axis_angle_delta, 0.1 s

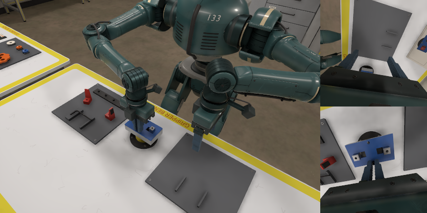R 458 -4 886, 0 0 -100, 0 100 0, 8. L 429 225 982, 1 0 -100, 100 0 1, 85. Base. Camera 825 345 1459, -60 -42 -68, -59 80 3

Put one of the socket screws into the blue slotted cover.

right position: 0.0 0.0 -0.1; gripper: 0.0
left position: 0.0 0.0 0.0
